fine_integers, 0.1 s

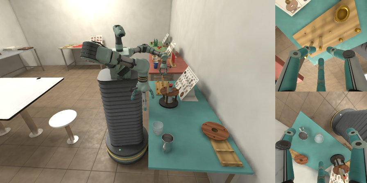R 172 -470 376, 0 0 -100, 0 100 0, 142, tips 0 -82 147, 71 41 147, -71 41 147. L 531 380 185, 0 0 -100, -17 -98 0, 35, tips 0 26 147, 22 -12 147, -22 -13 146. Base. Camera 97 -1179 867, 5 86 -50, 100 -8 -4
17244,-47031,37581,-5,-31403,30,14210,0,-8183,14668,7072,4081,14673,-7074,4082,14672,53096,37950,18474,31264,-2738,-25,3471,0,2557,14669,2183,-1238,14676,-2200,-1269,14646,0,0,0

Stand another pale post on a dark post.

17238,-47060,37569,-5,-31405,5,14210,0,-8180,14669,7068,4079,14675,-7068,4079,14675,53146,38294,18144,31305,-2737,15,3483,0,2531,14665,2197,-1235,14671,-2164,-1321,14639,0,7,6
